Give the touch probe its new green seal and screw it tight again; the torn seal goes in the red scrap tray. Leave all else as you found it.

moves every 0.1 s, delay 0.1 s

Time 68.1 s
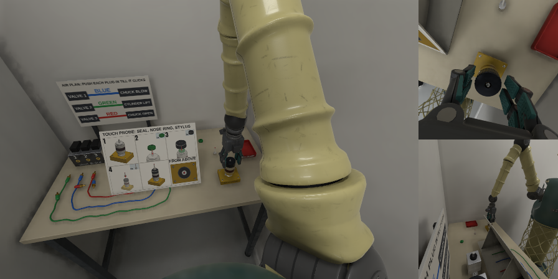C540 R527655394500600500598500521062e515485352 E460540

R500500500500551499500
R500499499500551500500e458511494
R500500499500551500500
R499500500500551500500
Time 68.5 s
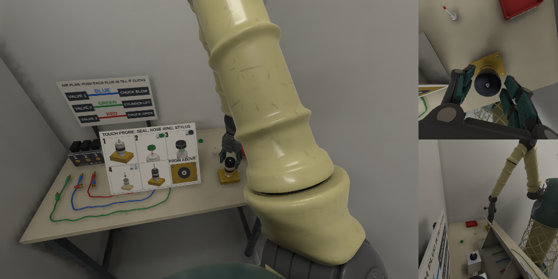C540 R527655394500600500584500446062e500488350 E460540

R500500500499551500500
R500500500499552500500
R499500500500551500500
R500500499500552500500e465520492
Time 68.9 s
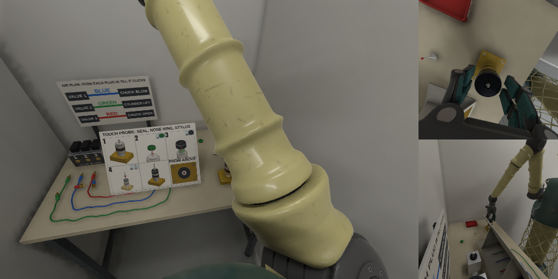C540 R526655394500600500521500402062e482496347 E460540

R501500499500551500500
R500500500500552500500e470521494
R500500500500552500500
R500500500500552500500e477519495
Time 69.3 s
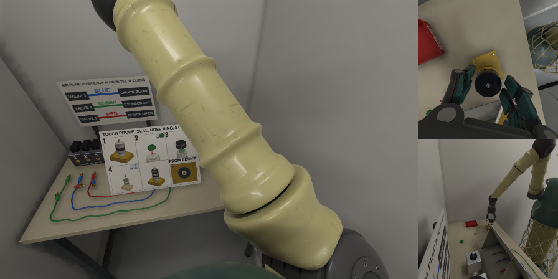C540 R526655394500600500446500416062e468504344 E460540

R500500499500551500500
R500499499500552500500e481517495
R499499499500552500500e482518495
R500500500500548500460
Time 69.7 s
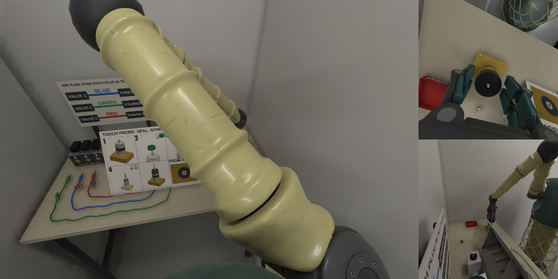C540 R526655393500600500402500479062e459512342 E460540

R500500500500531500460
R500500500500513500460e496505499
R500500500500503500460
R500500500500496500490
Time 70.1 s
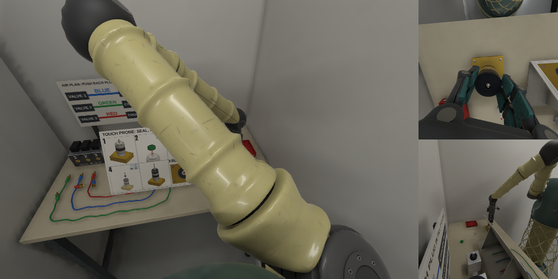C540 R526655393500600500402500518047e454516340 E460540

R500500500500477500490
R500500500500458500490e512489504
R500500500500449500500
R500500500500448500500e517485505
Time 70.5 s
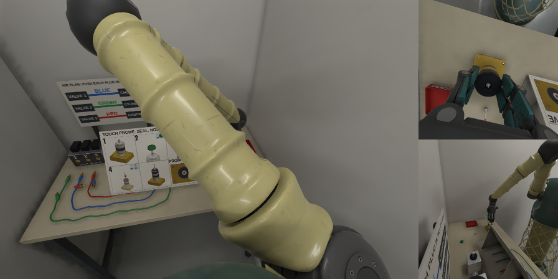C540 R526655394500600500403500475047e457513341 E460540

R500500500500448500500
R500500500500447500500e521483505
R500500500500448500500
R500500500501448500500e526481505
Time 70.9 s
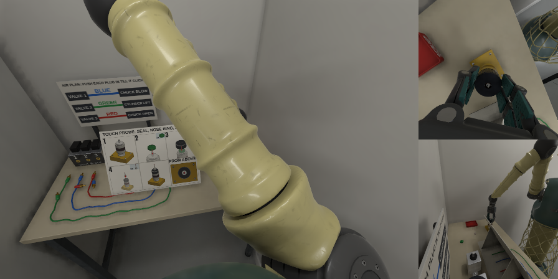C540 R527655394500600500450500414047e465506344 E460540

R500500499501448500500
R500500499501447500500
R500500499501447500500e537479507
R500500499500448501500
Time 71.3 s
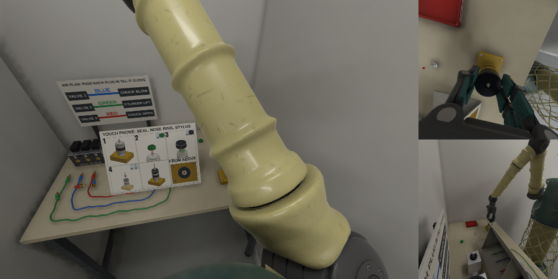C540 R527655394501600500526499403047e478498346 E460540

R500500499500448501500
R500500499500448501500
R500500499500447501500e544484508
R500500499500447501500
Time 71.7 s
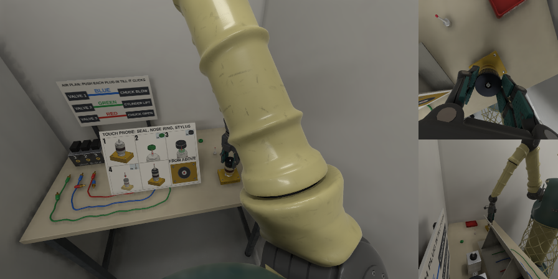C540 R527655394501600500587499450047e494490349 E460540

R500500499500448501500
R500500499500448501500
R500500499500448501500
R500500499500448501500e533496505
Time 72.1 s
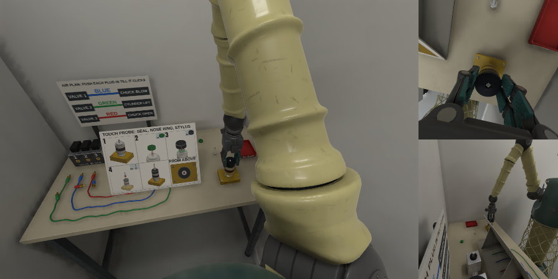C540 R527655394501600500596499528047e510485351 E460540

R500500500500448501500
R500500500500448500500
R500500500500448500500
R500499499500449500500
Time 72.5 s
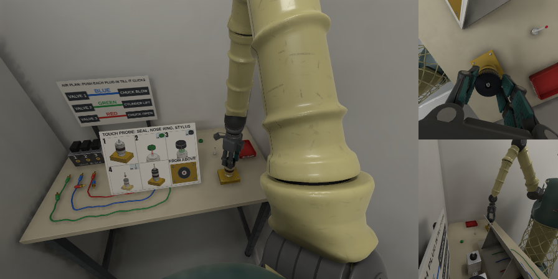C540 R527655394500600500547500588047e524484353 E460540

R500498499500449500500
R500498500500452500500
R500498500500470500500
R500497499
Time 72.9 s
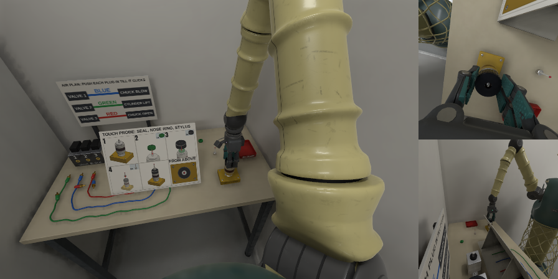C540 R527655394500600500477500597047e534483354 E460540

hold
R500499500500500500500
hold
hold
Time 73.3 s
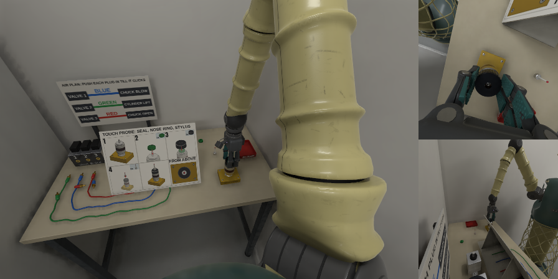C540 R527654394500600500474500596047e536483354 E460540

hold
R499499499
R499499498
hold
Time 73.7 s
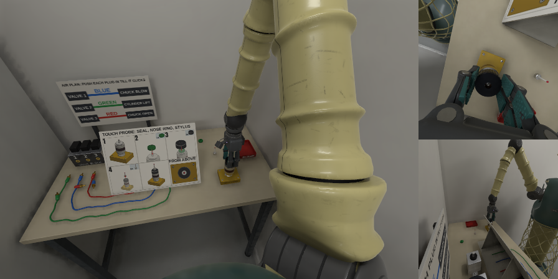C540 R527654394500600500474500596047e536483354 E460540

R500499499
hold
hold
R499493499e497495494
R499486499
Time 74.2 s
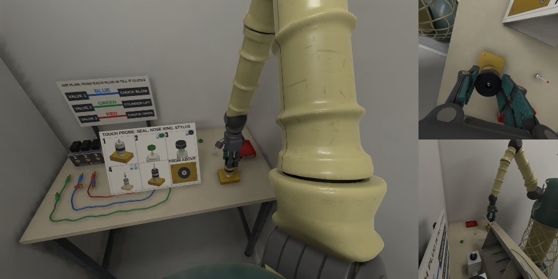C540 R527654393500600500474500596047e536483354 E460540

R499479499501501500500
R498475497500503500500
R493478492500511500500
R488484488500520500500
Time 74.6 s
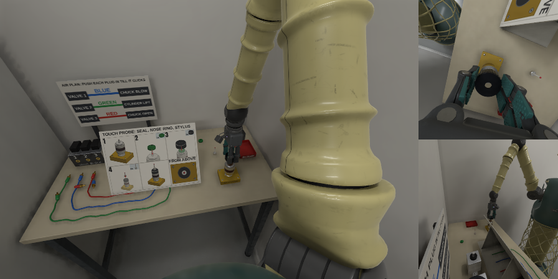C540 R526645393500600500478500598047e536477347 E460540

R483491484499531500500
R481496482499541500500
R481499480500548500500
R481500480500552500500e454499484
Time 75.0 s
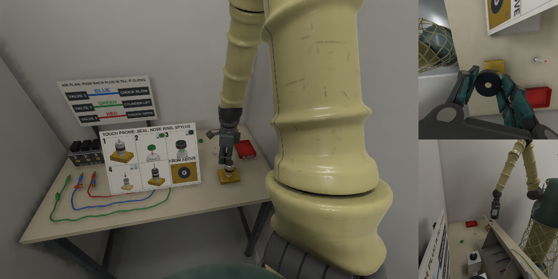C540 R519642386500600500529500596047e525473340 E460540

R481500481499553500500
R481500481499553500500
R482502481500553500500
R483506482500552500500
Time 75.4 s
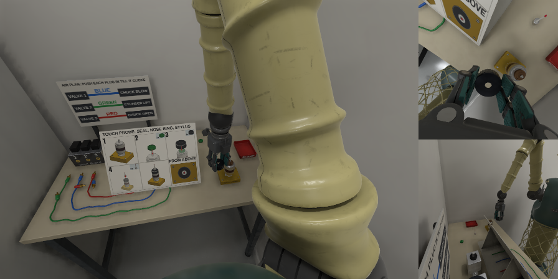C540 R511642377500600500589500545047e505473332 E460540

R485511484500553501500e459512491
R486516486499553501500e461517497
R489520491499552500500e468520503
R494523494500552500500e471523508
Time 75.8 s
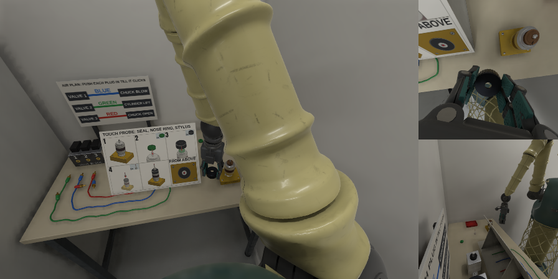C540 R504648371500600500594500466047e487478328 E460540

R498525497500553500500e474525512
R499525499500553500500e478525515
R499526500500553500500e480526516
R500525499500550500500e485525517
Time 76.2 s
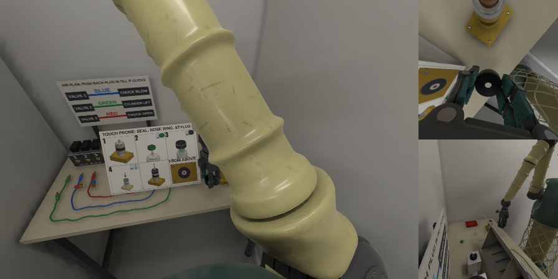C540 R503660370500600500541499409047e475489333 E460540

R500525499500541501500e492523519
R500525499501532500500e498521521
R501526500500521500500e500521522
R500524500500511500500
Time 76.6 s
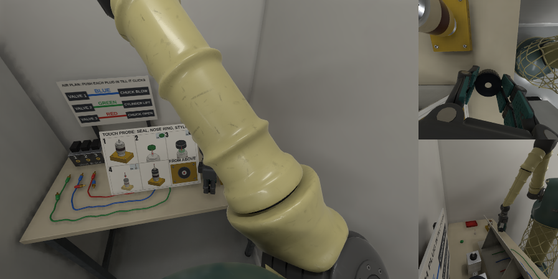C540 R503671370500600500484500401047e470499341 E460540

R500520500500505500500
R500515499
R500511499
R500507500
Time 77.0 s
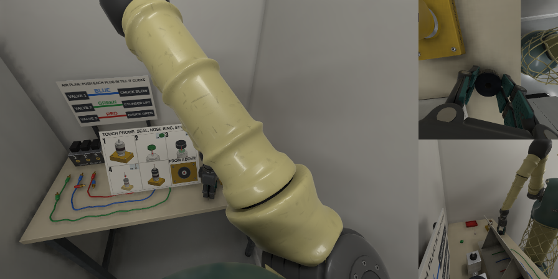C540 R503680369500600499477499403047e469507348 E460540

R499503500
R500501500501500500519
hold
hold
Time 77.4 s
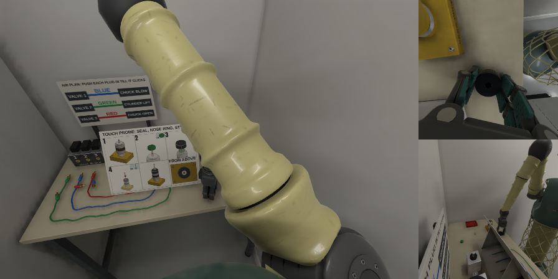C540 R503681370500600500477500403054e467510349 E460540

hold
hold
R500499499
hold
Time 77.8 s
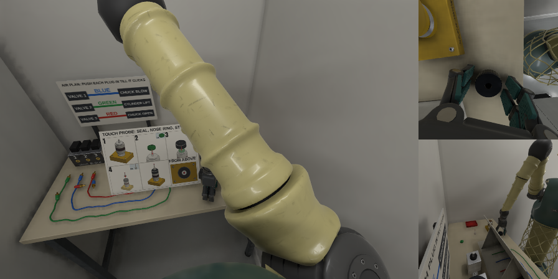C540 R503681370500600500478500403066e467510349 E460540

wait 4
R500500500
hold
hold
R500492500
R500482500
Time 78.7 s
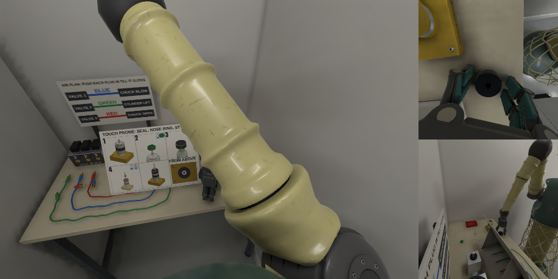C540 R503681370500600500478500403066e467510349 E460540

R500470500e514470485
R501461499499500500480e507466472
R500454499e495467458
R500450499500500500500e485471449
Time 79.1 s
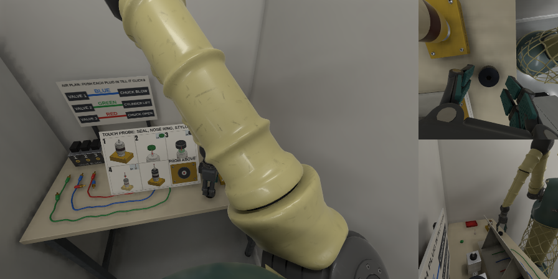C540 R503670370500600500478500403066e472498342 E460540

R503450502e486475450
R507454507e503474464
R517466517e513482486
R527478528
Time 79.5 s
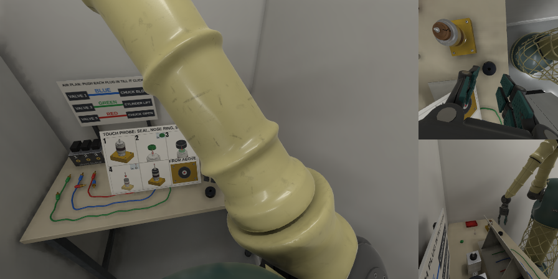C540 R505648372500600501478501403046e470486323 E460540

R532491534
R533498536
R532502533
R528506527
